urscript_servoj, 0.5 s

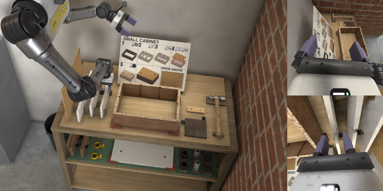R joints 28 -3 -96 72 30 -74 -3, 241 118 148, 0 0 -100, -100 -1 0, 42. L joints -31 14 16 136 32 -44 164, 352 324 435, 89 -13 -44, -18 -98 -6, 94. Torso joints 671. Base. Camera 547 -1100 1416, -5 69 -73, 99 12 5
servoj([0.4951, -0.0462, -1.6756, 1.2552, 0.5243, -1.2834, -0.0506]) # right
rq_move(142) # right
servoj([-0.5429, 0.2458, 0.2723, 2.3753, 0.5632, -0.7688, 2.8594]) # left
rq_move(0) # left
set_torso([0.671])
set_base([0.000, 0.000, 0.0000])

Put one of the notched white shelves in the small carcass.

servoj([0.4572, -0.0968, -1.6832, 1.0686, 0.5160, -1.1623, -0.1102]) # right
rq_move(179) # right
